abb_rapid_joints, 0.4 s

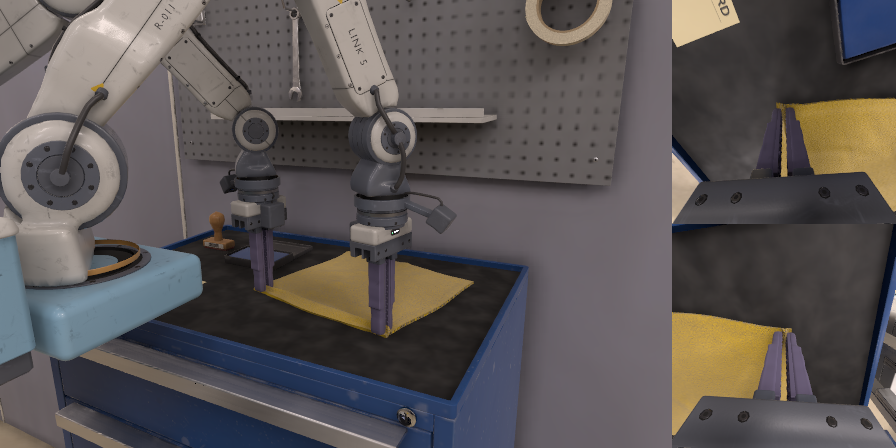R joints 40 30 127 -1 23 -117, 540 -404 975, 0 0 -100, -98 21 0, 5. L joints -49 45 94 0 41 -53, 590 -175 975, 0 0 -100, 98 -21 0, 5. Torso joints 803. Camera -28 -651 1272, 85 47 -25, 48 -88 -2
T_ROB_R: MoveAbsJ [39.9,29.5,127.4,-0.5,23.0,-117.3], vmax, fine, tool0;
T_ROB_R: g_MoveTo 4.9;
T_ROB_L: MoveAbsJ [-49.3,44.5,94.0,-0.3,41.3,-52.7], vmax, fine, tool0;
T_ROB_L: g_MoveTo 4.7;
Set_torso [803.3];

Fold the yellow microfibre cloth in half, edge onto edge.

T_ROB_R: MoveAbsJ [39.5,30.4,126.2,-0.6,23.3,-116.8], vmax, fine, tool0;
T_ROB_R: g_MoveTo 4.7;
T_ROB_L: MoveAbsJ [-48.8,45.4,92.8,-0.2,41.7,-53.3], vmax, fine, tool0;
T_ROB_L: g_MoveTo 4.8;
